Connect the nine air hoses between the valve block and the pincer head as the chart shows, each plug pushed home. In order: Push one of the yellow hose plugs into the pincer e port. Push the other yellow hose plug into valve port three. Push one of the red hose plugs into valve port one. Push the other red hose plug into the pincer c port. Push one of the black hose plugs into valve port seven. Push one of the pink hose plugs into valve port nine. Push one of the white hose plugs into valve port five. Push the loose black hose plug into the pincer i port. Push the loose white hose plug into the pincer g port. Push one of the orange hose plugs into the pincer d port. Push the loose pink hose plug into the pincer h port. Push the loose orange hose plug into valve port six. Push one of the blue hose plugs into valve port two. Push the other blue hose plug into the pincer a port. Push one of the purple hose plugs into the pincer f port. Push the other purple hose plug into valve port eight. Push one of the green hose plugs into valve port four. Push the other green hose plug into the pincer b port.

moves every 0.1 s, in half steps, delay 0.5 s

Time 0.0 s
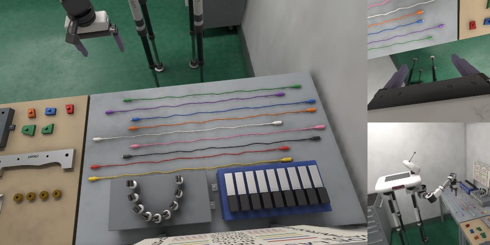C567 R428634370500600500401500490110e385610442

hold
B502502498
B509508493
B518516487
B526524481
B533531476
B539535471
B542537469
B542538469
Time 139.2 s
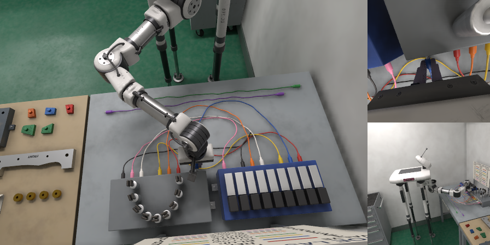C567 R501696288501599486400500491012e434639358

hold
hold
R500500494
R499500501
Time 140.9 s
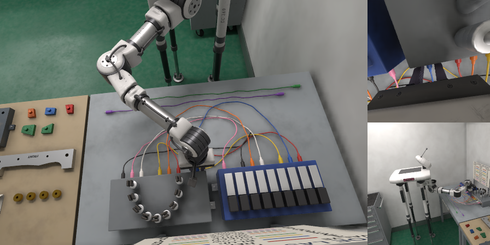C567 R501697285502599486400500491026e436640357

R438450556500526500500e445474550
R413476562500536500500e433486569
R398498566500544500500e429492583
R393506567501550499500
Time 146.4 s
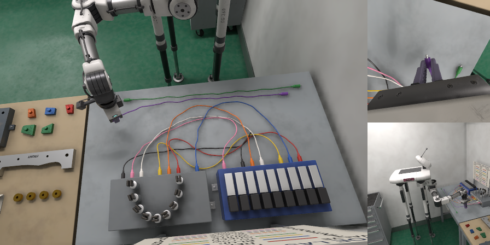C567 R423690333488599493444499583012e402638425

R567502431500444500500e524502425
R569504424499444499500e529496419
R568508420497444500500
R555516418499452501500
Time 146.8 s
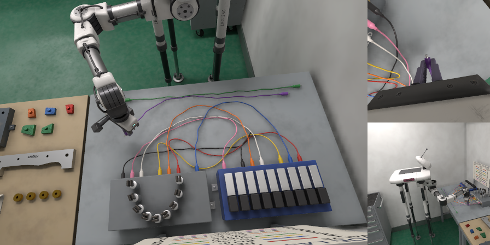C567 R437691319493599489415500553012e404638410

R536518421500464500500
R520520436499480499500
R509516454497492500500
R503510476
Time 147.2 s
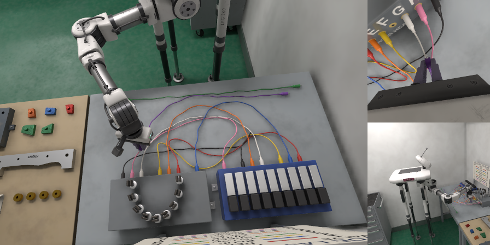C567 R451692304498599487401500514012e409638393

R501504489
hold
hold
hold
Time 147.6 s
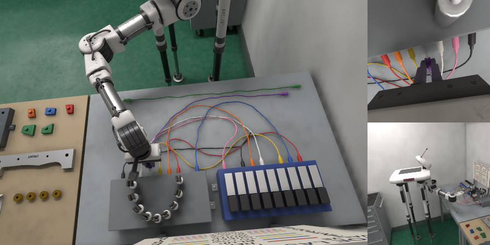C567 R458696289501599487400500492012e417641378

R499500493
R498498486
R501498483
R501498483
R502498485
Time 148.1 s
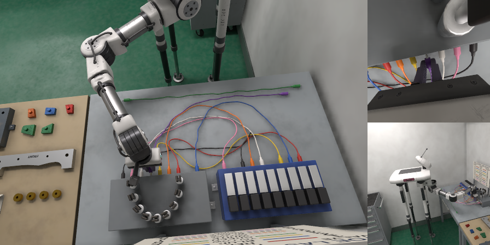C567 R458697286501599486400500491012e418641376

R499498482
R500498479
R500498476
hold
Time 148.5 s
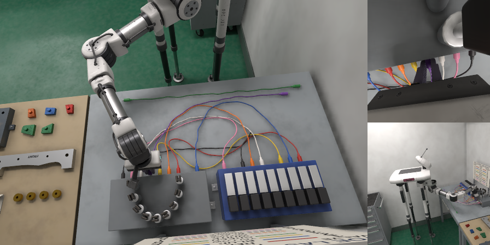C567 R459696284501599486400500491012e419641374

hold
R497498494
R496498501
R497498503
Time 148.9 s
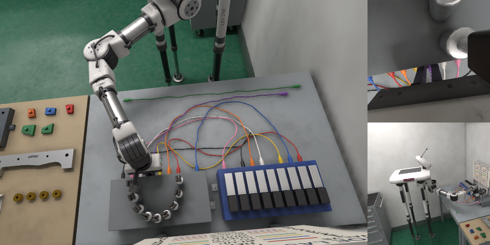C567 R459696282501599488400500491012e422641371

hold
hold
R499498501500500500514
R497498503500500500509
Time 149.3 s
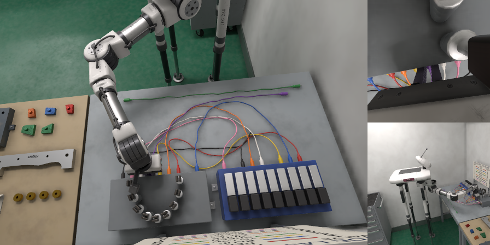C567 R459697281501599487400500491012e422642371

hold
hold
R500492503
R499474511
R510456526500498500500
